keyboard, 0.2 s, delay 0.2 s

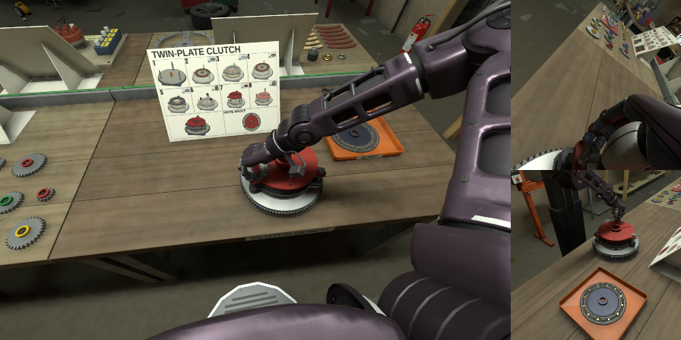R -2 452 296, 0 100 0, -99 0 13, 9, tips 14 29 104, 20 49 105, 5 53 105, -9 36 47, -18 35 43. Base. Head -10 55. Camera 1428, 0 82 57, 100 0 0

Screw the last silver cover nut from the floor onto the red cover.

> d1 w1 e11 x9
